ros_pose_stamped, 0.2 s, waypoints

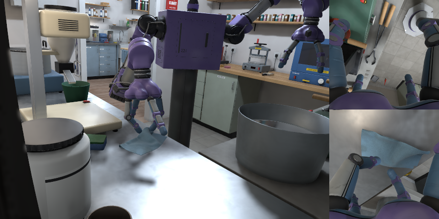R 579 -353 70, 16 8 -98, -22 98 4, 30, tips 0 -25 179, 146 0 158, 0 25 179, -144 0 159. L 444 406 299, 0 0 -100, 0 -100 0, 195, tips 0 110 179, 110 0 179, 0 -110 179, -110 0 179. Camera 1398 -534 414, -91 27 -31, 27 96 7
right_pose: {position: {x: 0.5788, y: -0.3532, z: 0.0695}, orientation: {x: -0.107, y: 0.990, z: 0.030, w: 0.083}}
right_gripper: {position: 0.0304}
right_thumb: {thumb_x: 0.0000, thumb_y: -0.0251, thumb_z: 0.1788}
right_index: {index_x: 0.1457, index_y: 0.0000, index_z: 0.1579}
right_middle: {middle_x: 0.0002, middle_y: 0.0249, middle_z: 0.1788}
right_ring: {ring_x: -0.1443, ring_y: 0.0000, ring_z: 0.1592}
left_pose: {position: {x: 0.4437, y: 0.4055, z: 0.2994}, orientation: {x: -1.000, y: 0.000, z: 0.000, w: 0.001}}
left_gripper: {position: 0.1954}
left_thumb: {thumb_x: 0.0000, thumb_y: 0.1098, thumb_z: 0.1788}
left_index: {index_x: 0.1099, index_y: 0.0000, index_z: 0.1788}
left_middle: {middle_x: 0.0000, middle_y: -0.1099, middle_z: 0.1788}
left_ring: {ring_x: -0.1099, ring_y: 0.0000, ring_z: 0.1788}

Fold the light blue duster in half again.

right_pose: {position: {x: 0.5935, y: -0.3563, z: 0.0635}, orientation: {x: -0.182, y: 0.980, z: 0.018, w: 0.077}}
right_gripper: {position: 0.0302}
right_index: {index_x: 0.1461, index_y: 0.0000, index_z: 0.1578}
right_middle: {middle_x: 0.0002, middle_y: 0.0250, middle_z: 0.1787}
right_ring: {ring_x: -0.1471, ring_y: 0.0000, ring_z: 0.1564}
left_pose: {position: {x: 0.4440, y: 0.4057, z: 0.2993}, orientation: {x: -1.000, y: 0.000, z: 0.000, w: 0.000}}
